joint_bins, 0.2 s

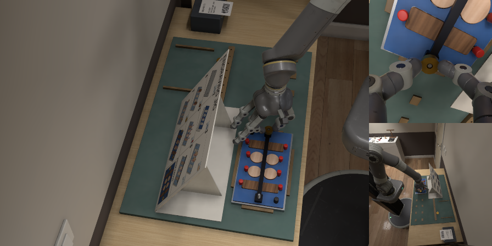R joints 7 14 35 139 -24 34 -7, 376 156 68, 2 2 -100, 78 63 3, 21, tips 0 -24 175, 30 108 171, 0 20 177, -30 101 174. Torso joints 728. Base. Camera 36 1221 1487, 32 -53 -78, -88 -47 -4

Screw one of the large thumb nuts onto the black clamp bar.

128 128 128 128 128 128 128 11 128 126 129 128 128 128 128 130 129 128 128 128 128 128 128 128
